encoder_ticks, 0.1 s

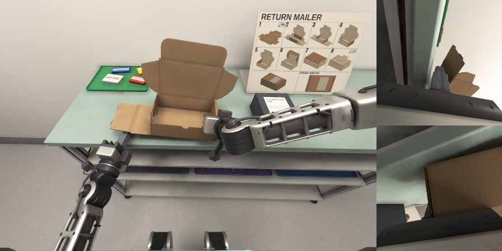R joints 80 34 -116 122 10 -77 -63, 465 -94 40, 80 7 -60, 3 99 14, 9. L joints -27 5 1 114 -64 9 -21, 424 209 21, 99 -17 0, 0 0 100, 0. Torso joints 427. Base. Head 0 52. Camera 115 0 443, 62 0 -78, 0 -100 0
2963,2434,729,3433,2166,1171,1335,9,1739,2101,2059,3343,1319,2152,1804,0,427,0,0,2048,2047,2635

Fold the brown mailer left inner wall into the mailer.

2978,2383,713,3411,2202,1121,1306,0,1756,2157,2012,3367,1314,2067,1842,0,428,0,0,2048,2048,2635
